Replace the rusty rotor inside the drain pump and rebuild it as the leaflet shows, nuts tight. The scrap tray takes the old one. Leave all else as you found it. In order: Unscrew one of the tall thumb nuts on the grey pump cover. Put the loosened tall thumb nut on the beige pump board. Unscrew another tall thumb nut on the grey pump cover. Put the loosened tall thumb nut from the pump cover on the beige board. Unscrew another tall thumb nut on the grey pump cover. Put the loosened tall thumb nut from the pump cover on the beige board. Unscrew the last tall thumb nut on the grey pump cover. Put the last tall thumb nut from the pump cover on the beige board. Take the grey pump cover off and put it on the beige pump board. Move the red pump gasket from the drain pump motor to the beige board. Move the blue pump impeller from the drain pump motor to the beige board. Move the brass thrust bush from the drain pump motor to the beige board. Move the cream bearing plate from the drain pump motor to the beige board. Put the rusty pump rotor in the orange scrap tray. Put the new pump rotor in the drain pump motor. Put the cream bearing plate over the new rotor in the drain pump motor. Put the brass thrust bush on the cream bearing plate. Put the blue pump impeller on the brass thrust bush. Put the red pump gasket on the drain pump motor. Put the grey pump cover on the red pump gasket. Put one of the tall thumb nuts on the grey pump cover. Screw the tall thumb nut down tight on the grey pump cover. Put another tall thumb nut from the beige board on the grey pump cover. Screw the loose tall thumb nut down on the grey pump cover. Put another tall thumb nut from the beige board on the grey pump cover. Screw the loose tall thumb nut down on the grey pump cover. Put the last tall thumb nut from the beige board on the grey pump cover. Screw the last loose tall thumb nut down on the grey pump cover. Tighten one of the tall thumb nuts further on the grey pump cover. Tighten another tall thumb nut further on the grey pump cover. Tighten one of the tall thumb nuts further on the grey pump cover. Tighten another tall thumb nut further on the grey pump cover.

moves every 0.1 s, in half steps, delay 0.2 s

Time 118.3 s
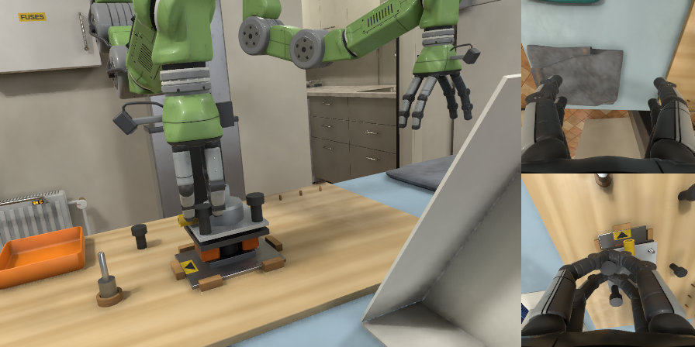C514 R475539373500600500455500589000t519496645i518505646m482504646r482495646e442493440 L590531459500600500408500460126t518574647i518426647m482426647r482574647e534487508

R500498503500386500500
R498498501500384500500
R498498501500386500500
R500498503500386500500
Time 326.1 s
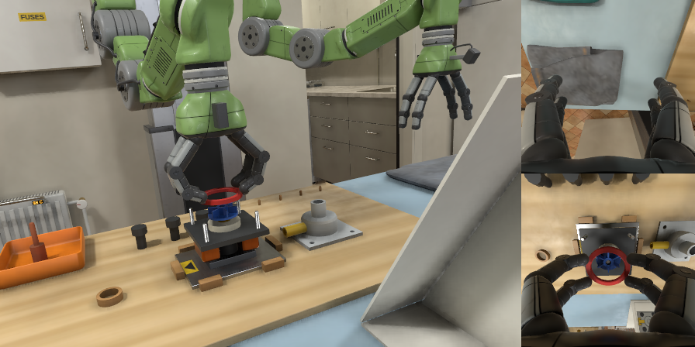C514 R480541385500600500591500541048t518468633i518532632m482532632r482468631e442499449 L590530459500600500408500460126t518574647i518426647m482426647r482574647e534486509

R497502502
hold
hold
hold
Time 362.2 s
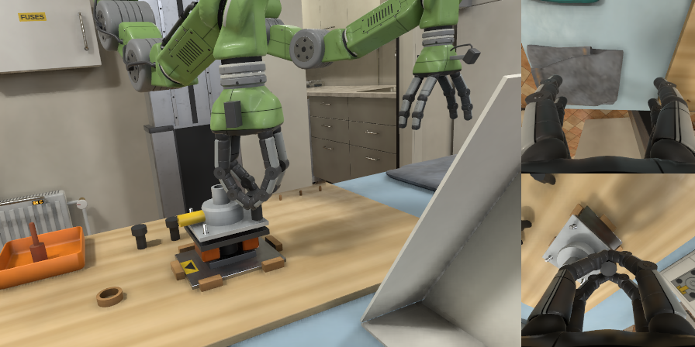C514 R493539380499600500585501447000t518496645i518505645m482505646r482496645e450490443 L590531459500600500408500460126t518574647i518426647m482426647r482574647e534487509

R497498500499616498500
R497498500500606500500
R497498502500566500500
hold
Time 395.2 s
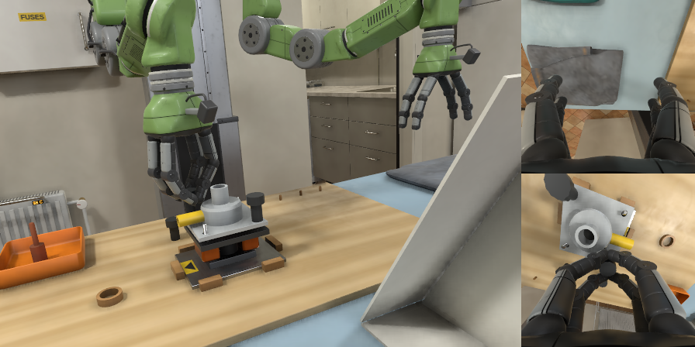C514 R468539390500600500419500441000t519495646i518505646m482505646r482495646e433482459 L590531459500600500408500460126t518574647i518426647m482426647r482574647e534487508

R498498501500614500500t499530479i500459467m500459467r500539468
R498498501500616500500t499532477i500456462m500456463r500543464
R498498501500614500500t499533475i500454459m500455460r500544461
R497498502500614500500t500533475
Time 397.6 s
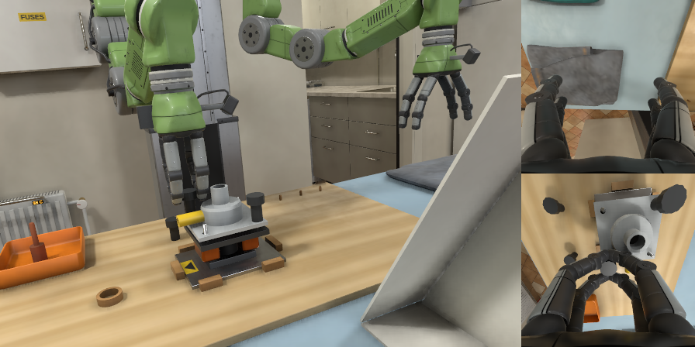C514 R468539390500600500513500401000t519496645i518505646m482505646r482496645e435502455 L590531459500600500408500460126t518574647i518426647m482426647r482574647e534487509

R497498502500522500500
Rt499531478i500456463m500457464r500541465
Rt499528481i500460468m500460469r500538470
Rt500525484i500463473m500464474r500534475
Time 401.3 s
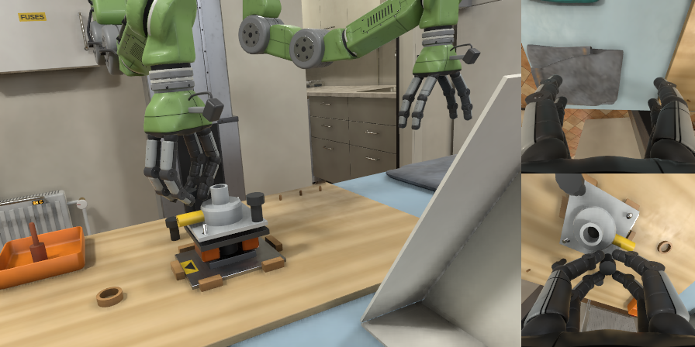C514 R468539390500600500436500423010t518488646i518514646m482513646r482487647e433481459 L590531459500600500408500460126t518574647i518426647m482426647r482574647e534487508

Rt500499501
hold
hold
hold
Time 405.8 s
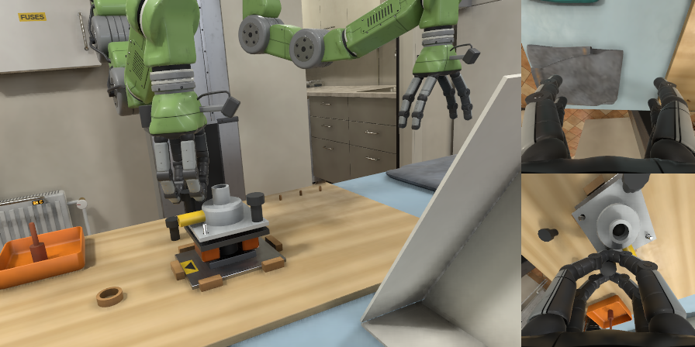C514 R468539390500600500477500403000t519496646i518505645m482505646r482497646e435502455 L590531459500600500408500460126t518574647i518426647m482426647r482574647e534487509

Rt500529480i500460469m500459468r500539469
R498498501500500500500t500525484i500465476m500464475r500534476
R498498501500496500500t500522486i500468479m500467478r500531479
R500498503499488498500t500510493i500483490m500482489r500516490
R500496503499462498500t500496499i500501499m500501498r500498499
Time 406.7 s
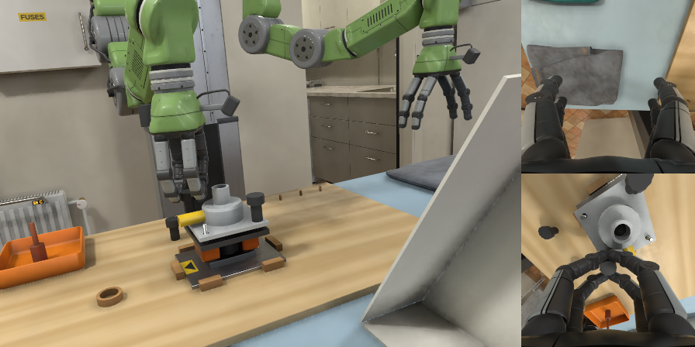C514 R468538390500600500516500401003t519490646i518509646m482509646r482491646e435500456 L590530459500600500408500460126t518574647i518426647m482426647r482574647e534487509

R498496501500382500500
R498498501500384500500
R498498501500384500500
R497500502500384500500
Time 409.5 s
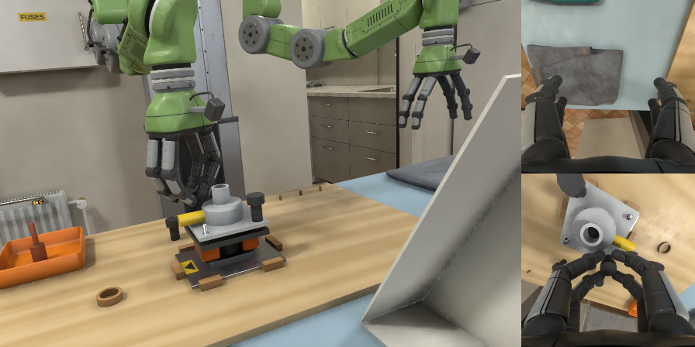C514 R468539390500600500436500423008t519489646i518513647m482513647r482487646e433481459 L590531459500600500408500460126t518574647i518426647m482426647r482574647e534487508

Rt500505500i500495500m500497500r500505500
R497504502501506502500t500505500i500495500m500500499r500505500
R497504502501524502500t500501500i500499500m500497499r500501500
R497504502500546500500t500510495i500486493m500483493r500514493
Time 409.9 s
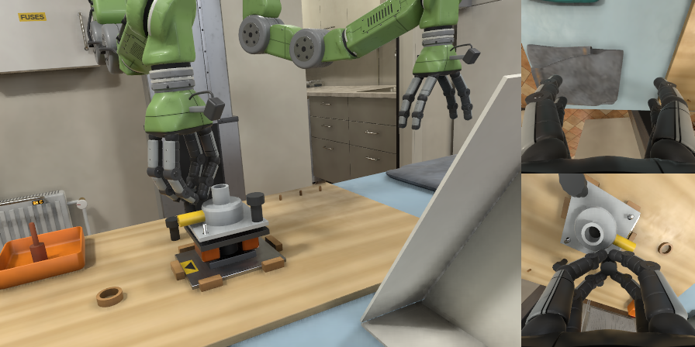C514 R468539390501600500436501423000t519493647i518508647m482510647r482491647e433480459 L590530460500600500408500460126t518574647i518426647m482426647r482574647e534487508

R496504501500578500500t500522487i500469480m500467481r500530481
R498500501500604500500t500532477i500457465m500456465r500542466
R498498501500614500500t499534475i500455461m500455461r500544462
R498498501500614500500i500456462r500543463
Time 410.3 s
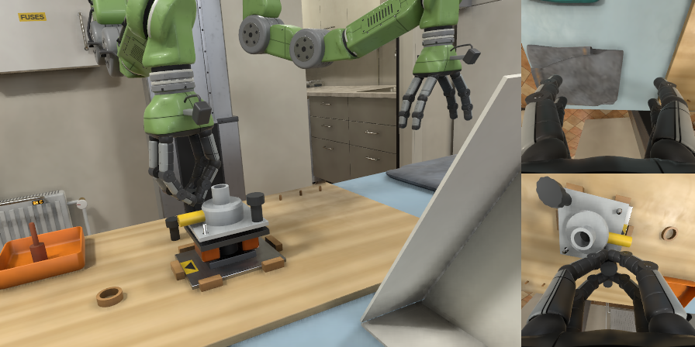C514 R468539390501600500409501458000t519495646i518505646m482505646r482495645e433483459 L590531459500600500408500460126t518574647i518426647m482426647r482574647e534487508

R498498501501614502500m500456462
R500498503501614502500
R500498503500614500500
R500498503500616500500
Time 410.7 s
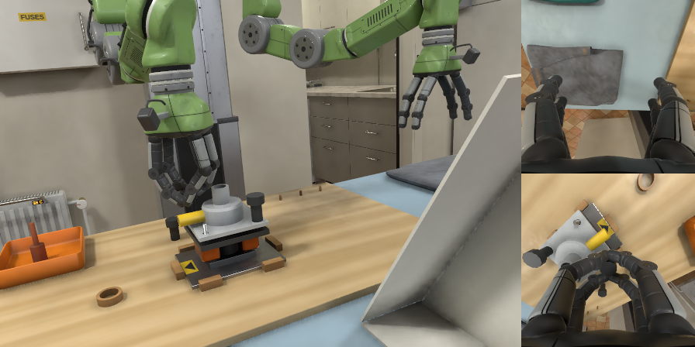C514 R468539390500600500415500552000t518496646i518505645m482505645r482496645e433487458 L590531459500600500408500460126t518574647i518426647m482426647r482574647e534487509

R498498504500616500500
R498498504500614500500
R500498503500614500500
R500498503500614500500
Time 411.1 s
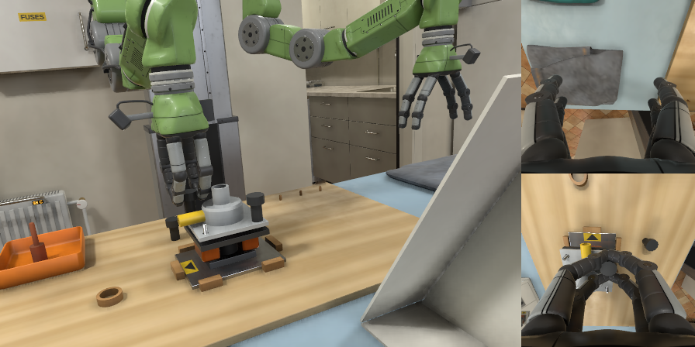C514 R468539390500600500474500597000t518496646i518505645m482505645r482496645e433491458 L590530459500600500408500460126t518574647i518426647m482426647r482574647e534487509

R500498503500614500500
R500498503500614500500
R500498503500614500500
R500498503500614500500
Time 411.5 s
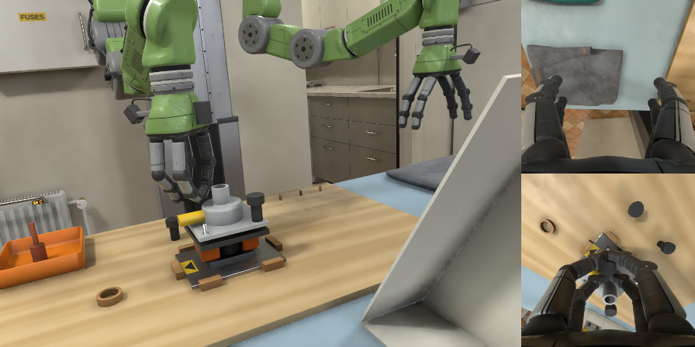C514 R468539390500600500558500582000t518496646i518505645m482505645r482496645e434495458 L590530459500600500408500460126t518574647i518426647m482426647r482574647e534487509

R500498503500616500500
R498498501500616500500
R498498501502614499500
R498498501502614499500
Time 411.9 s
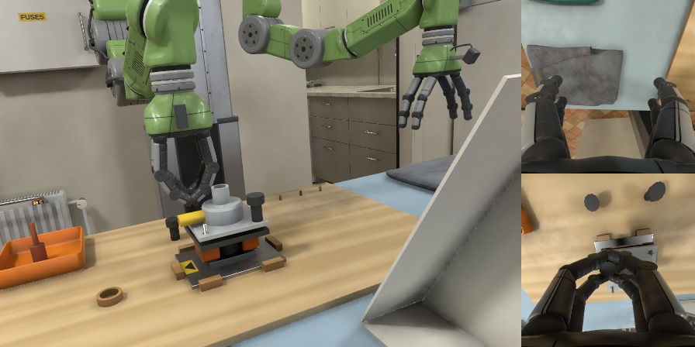C514 R468539390499600500600501497000t518496646i518505645m482505645r482496645e434498457 L590530459500600500408500460126t518574647i518426647m482426647r482574647e534487509

R500500503500614500500
R500500503498614501500
R500498503500614500500
R500498503500614500500
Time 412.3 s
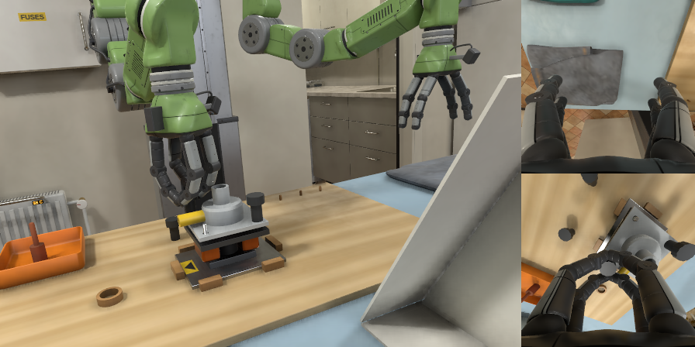C514 R468539390500600500571500429000t518496646i518505645m482505645r482496645e435500456 L590530459500600500408500460126t518574647i518426647m482426647r482574647e534487509

R498498501500614500500
R500498503499608498500
R500498503499566498500
R498498501500522500500
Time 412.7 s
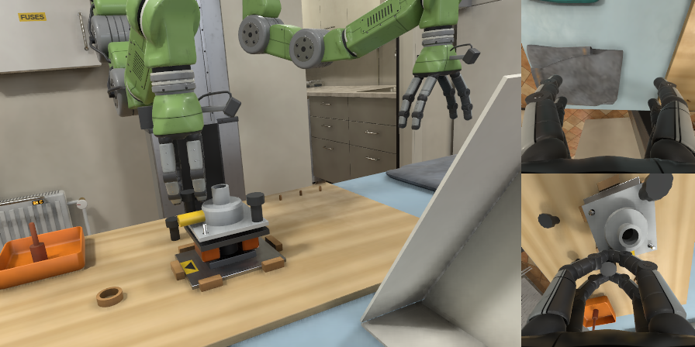C514 R468539390500600501492501400000t518496646i518505645m482505645r482496645e435503455 L590530459500600500408500460126t518574647i518426647m482426647r482574647e534487509

hold
Rt500531478i500458466m500458466r500540467
R500498503500498500500t500528481i500461470m500461470r500537471
R500498503500492500500t500520487i500470480m500470480r500528481
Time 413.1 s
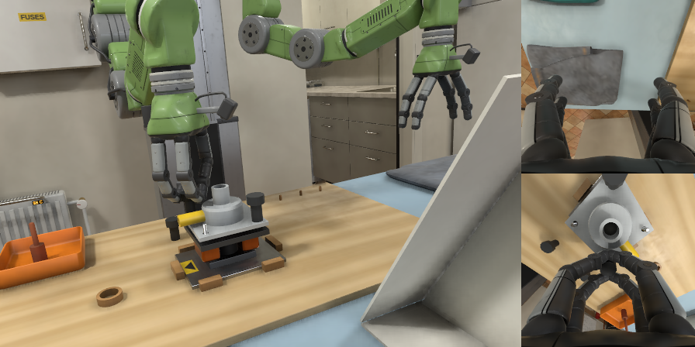C514 R468539390500600500472500404000t518496646i518505645m482505645r482496645e435503455 L590530459500600500408500460126t518574647i518426647m482426647r482574647e534487509

R500498503500478500500t500504496i500490494m500490494r500508495
R500494503500440500500t500492501i500506501m500506501r500493501
R500490503500402500500t500492501i500508501m500508501r500492501
R498488501500386500500
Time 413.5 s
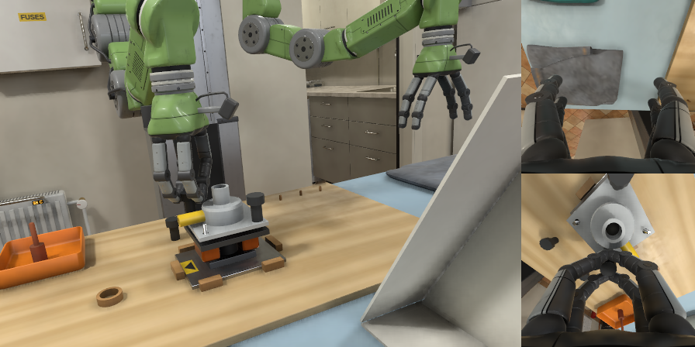C514 R468539390500600500486500401000t519494645i518505645m482505645r482495645e435502455 L590530459500600500408500460126t518574647i518426647m482426647r482574647e534487509

R498490501500384500500i500505501m500506501
R498494501500384500500m500502500
R498496501500384500500
R498498501500382500500
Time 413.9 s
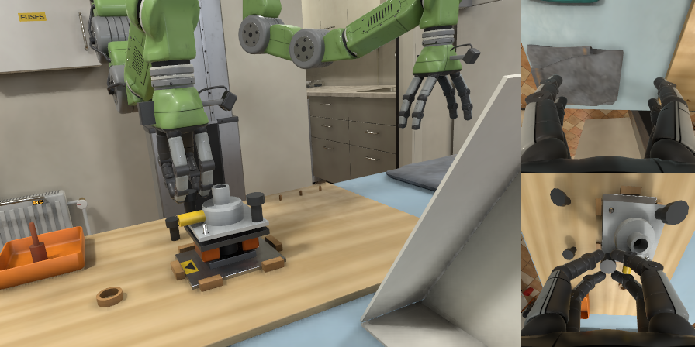C514 R468537390500600500574500432010t519487646i518513647m482514647r482487646e435499456 L590531459500600500408500460126t518574647i518426647m482426647r482574647e534487509

R498498501500382500500
R497498502500384500500
R497498502500384500500
R498500501500382500500
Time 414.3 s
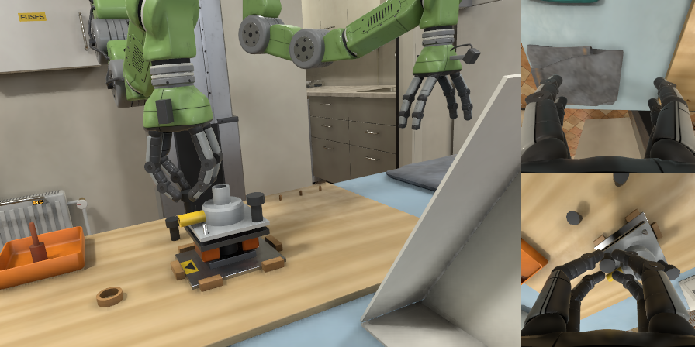C514 R468537390500600500600500504010t519487646i518513647m482513646r482487646e435496456 L590531459500600500408500460126t518574647i518426647m482426647r482574647e534487509

R498500501500384500500
R498498501500384500500
R497498502500382500500
R498498501500384500500
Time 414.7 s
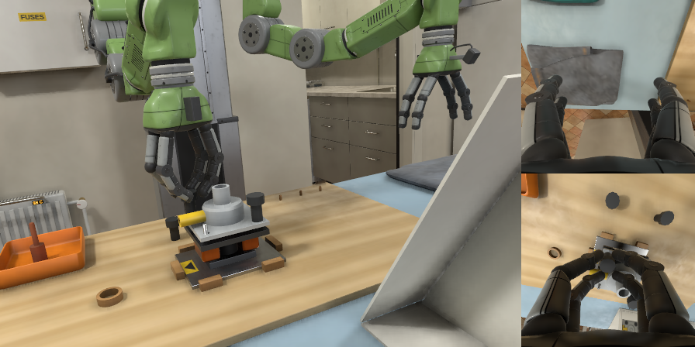C514 R468537390500600500560500580010t519487646i518513647m482513646r482487646e434493457 L590531459500600500408500460126t518574647i518426647m482426647r482574647e534487509

R498498501500384500500
R498498501500384500500
R498500504500382500500
R497500502499384498500
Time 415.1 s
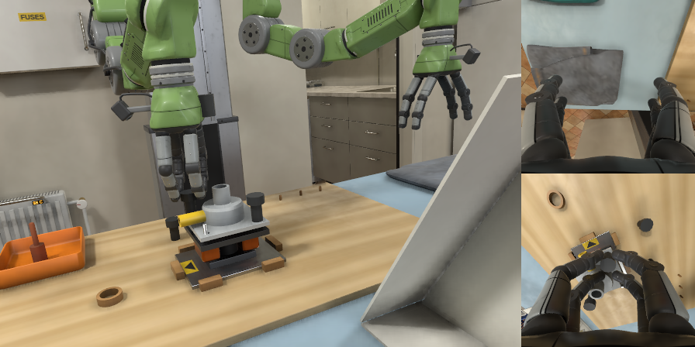C514 R468537390500600500475500597010t519487646i518513647m482513646r482487646e434490457 L590531459500600500408500460126t518574647i518426647m482426647r482574647e534487509

R498498501499384498500
R498498501500384500500
R498498501500382500500
R497504502500384500500
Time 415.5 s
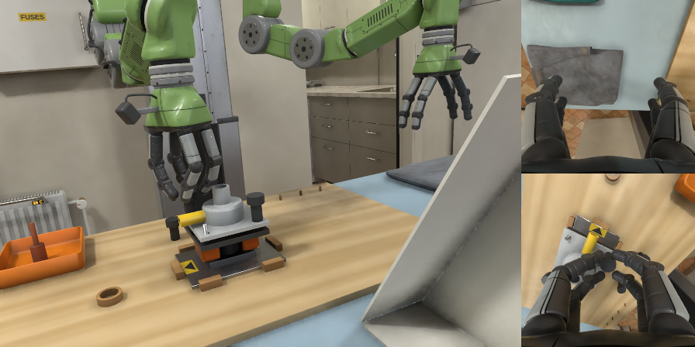C514 R468537390500600500409500542010t519487646i518513647m482513646r482487646e434486458 L590530459500600500408500460126t518574647i518426647m482426647r482574647e534487509

R498508504500384500500
R498508501499382498500
R498506501499392498500
R498504501500434500500
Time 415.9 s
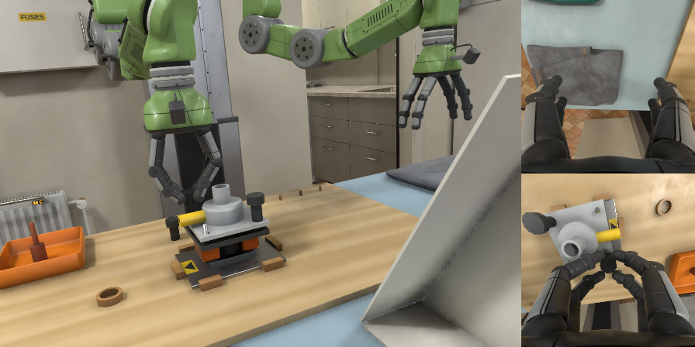C514 R468538390500600500411500455010t519487646i518513647m482513646r482487646e433483459 L590531459500600500408500460126t518574647i518426647m482426647r482574647e534487508

R498504501500476500500t500498501
R498500501500496500500
hold
Rt500502500i500497500m500498500r500502500
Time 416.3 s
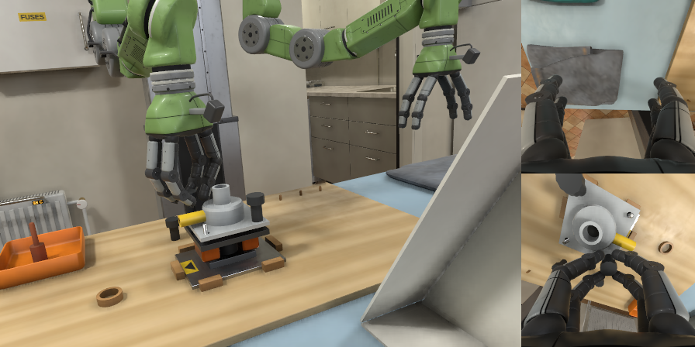C514 R468539390500600500436500423009t518488646i518513647m482513646r482487646e433482459 L590530459500600500408500460126t518574647i518426647m482426647r482574647e534487508

Rt500505500i500495500m500496500r500504500
Ri500495500m500496500r500504500
Rt500505500i500494500m500496500r500505500
Rt500505500i500495500m500495500r500505500
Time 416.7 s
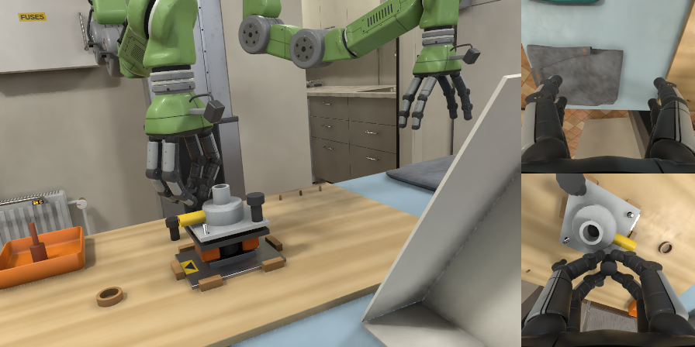C514 R468539390500600500436500423002t518491647i518509647m482510646r482490646e433482459 L590531459500600500408500460126t518574647i518426647m482426647r482574647e534487508

Ri500496500r500505500
R498498501500504500500t500501500i500498499m500497500r500501500
R498498501500522500500t500512494i500481491m500484492r500516492
R498500501500544500500t500519490i500472484m500474485r500526485
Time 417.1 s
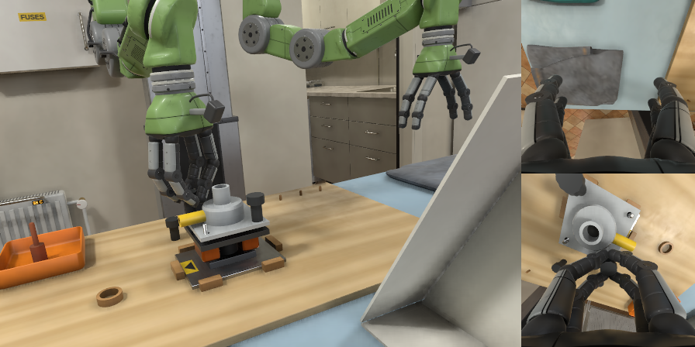C514 R468539390500600500435500424000t518494647i518507648m482508647r482493647e433482459 L590530459500600500408500460126t518574647i518426647m482426647r482574647e534487508

R498500501500576500500
R498498501500602500500t500522487i500469480m500471482r500528482
R498498501500612500500t500525485i500465476m500467478r500532478e502508496
R498498501500614500500t500528482i500461471m500463473r500536473
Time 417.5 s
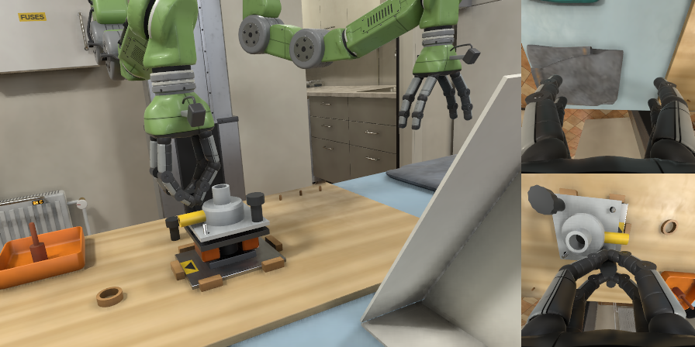C514 R468539390500600500405500468000t518495647i518505647m482506646r482496646e433485459 L590531459500600500408500460126t518574647i518426647m482426647r482574647e534487508

R498498501500614500500t500530479i500458467m500460469r500539469
R498498501500614500500t500533476i500455461m500457464r500542464
R500498503498614501500t500534474i500454458m500455461r500544461
R500498503498614501500
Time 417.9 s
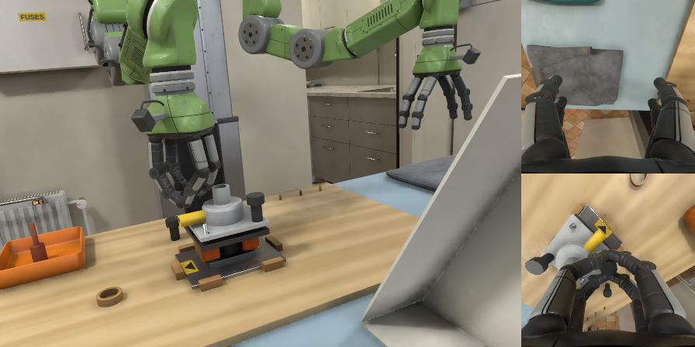C514 R468539390500600500415500552000t519496646i518505646m482505646r482496646e433487458 L590531459500600500408500460126t518574647i518426647m482426647r482574647e534487509

R498498501500616500500i500454459
R500498503500614500500
R500498503500614500500
R500498503500614500500
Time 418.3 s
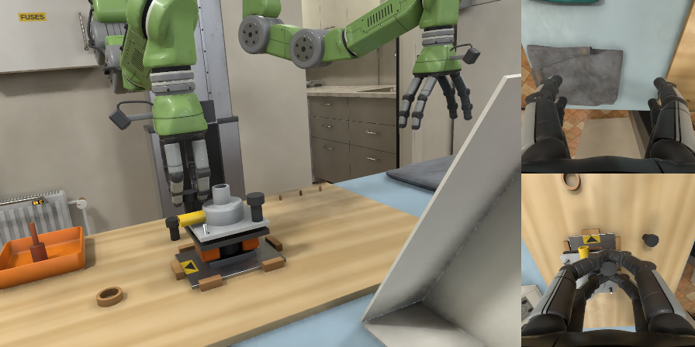C514 R468539390500600500485500599000t519496646i518505646m482505646r482496645e434491458 L590530459500600500408500460126t518574647i518426647m482426647r482574647e534487509

R500498503500614500500
R500498503500616500500
R500498503500614500500
R500498503500614500500
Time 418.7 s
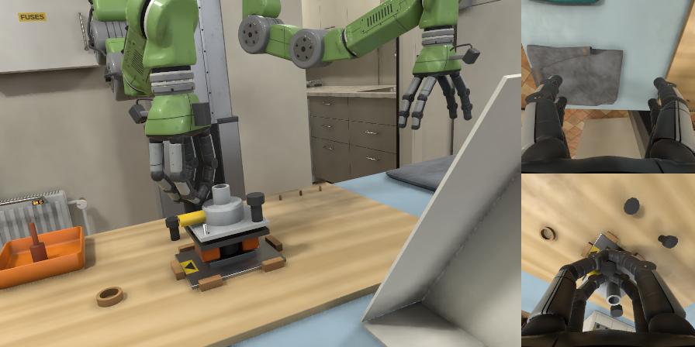C514 R468540390500600500574500567000t519496646i518505646m482505646r482496645e434495457 L590530459500600500408500460126t518574647i518426647m482426647r482574647e534487509

R501498502500614500500
R501498502500614500500
R500498503500614500500
R500498503500616500500
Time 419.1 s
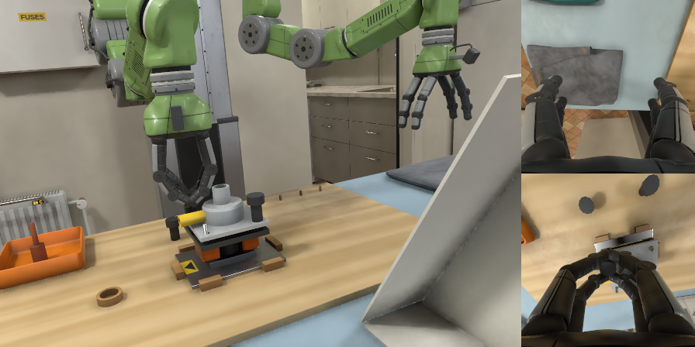C514 R468540390499600500600501498000t519496646i518505646m482505646r482496645e435498456 L590530459500600500408500460126t518574647i518426647m482426647r482574647e534487509

R500498503500614500500
R498498504500614500500
R498498504499614498500
R498498504500616500500
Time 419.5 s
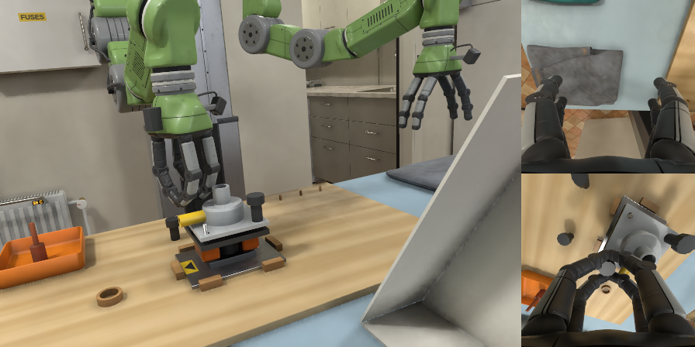C514 R468540390500600501563501422000t519496646i518505646m482505646r482497645e435500456 L590531459500600500408500460126t518574647i518426647m482426647r482574647e534487509

R498500504500614500500
R500498503500606500500
R500498503500566500500
hold
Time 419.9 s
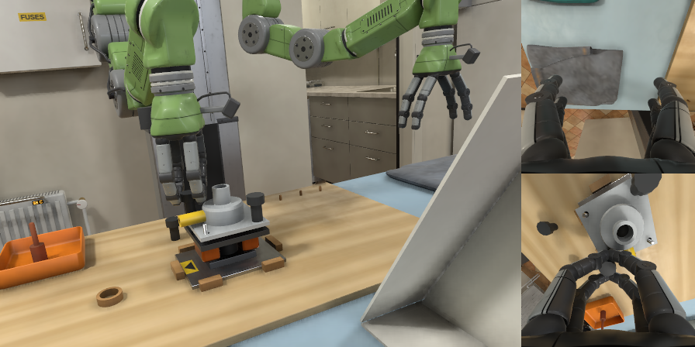C514 R468540390500600500482500402000t519496646i518505647m482505646r482497645e435503455 L590530459500600500408500460126t518574647i518426647m482426647r482574647e534487509

R500498503500502500500
hold
Rt500533475m500456462r500543462
R500498503500492500500t500524483i500463472m500465474r500534474
R500498503500478500500t500506495i500486491m500487492r500511492
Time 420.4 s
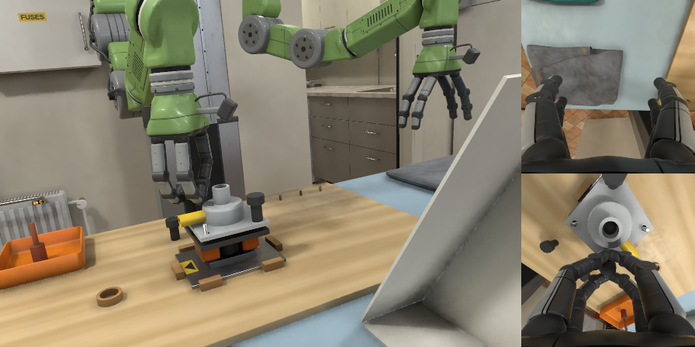C514 R468540390500600500473500404000t519496646i518505646m482505646r482497645e435503455 L590530459500600500408500460126t518574647i518426647m482426647r482574647e534487509

R500494503500440500500t499492500i500506499m500506500r500493500
R500490503500402500500t499491501i500508500m500508501r500491501
R500488503500386500500
R500488503500382500500t500496501r500494501
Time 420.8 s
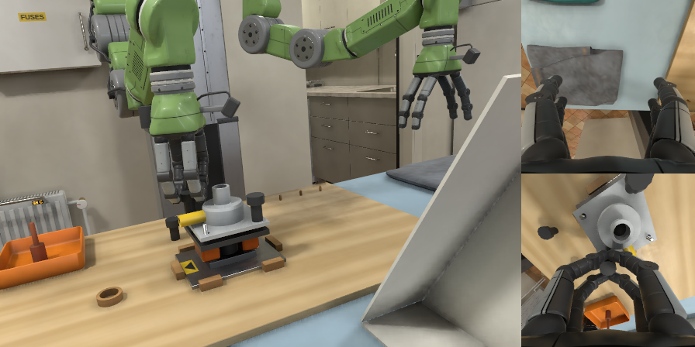C514 R468539390500600500516500401002t518490645i518508645m482509645r482492645e435502455 L590531459500600500408500460126t518574647i518426647m482426647r482574647e534487509

R498492501500382500500r500498501
R498498501500384500500
R497500500500384500500
R497498500500384500500
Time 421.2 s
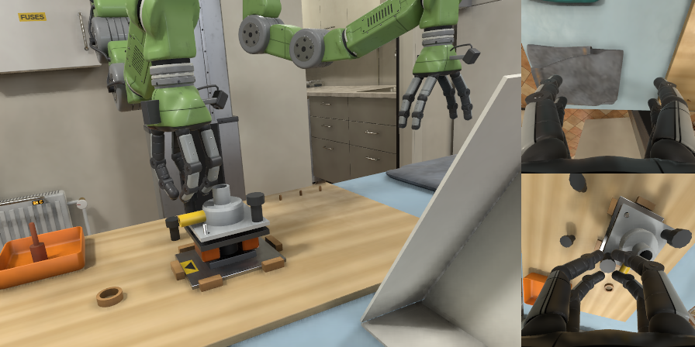C514 R468537390500600500587500450010t518487646i518513646m482513647r482487647e435499456 L590530459500600500408500460126t518574647i518426647m482426647r482574647e534487509

R497498502500384500500
R498498504500384500500
R500500503500382500500
R498498501500384500500
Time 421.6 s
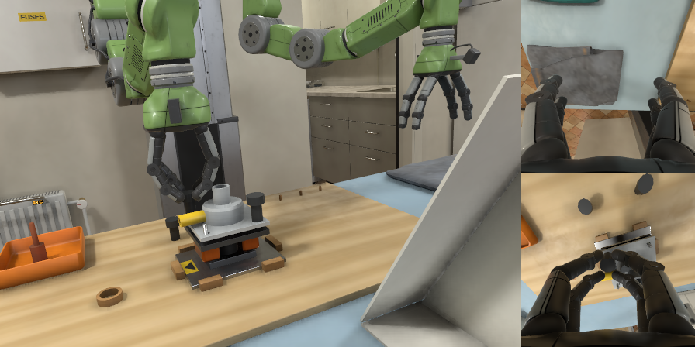C514 R468537390500600500593500536010t518486646i518513646m482513647r482487647e434496457 L590531459500600500408500460126t518574647i518426647m482426647r482574647e534487509

R498498501500384500500
R498498501500384500500
R498498501500382500500
R497498502500384500500
